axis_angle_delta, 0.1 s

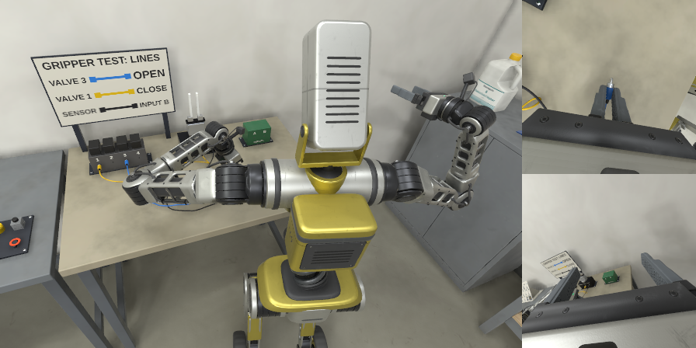R 298 -298 451, 88 47 -7, 45 -86 -24, 110. L 385 192 71, 18 -34 -92, -87 -49 1, 12. Base. Camera -490 242 860, 72 -12 -68, -10 -99 7

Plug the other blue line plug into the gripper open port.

right position: 0.0 0.0 0.0
left position: 1.6 4.0 0.1; rotation: 0.00 -0.01 1.00 17.7; gripper: 0.0
base: 0.0 0.0 0.0
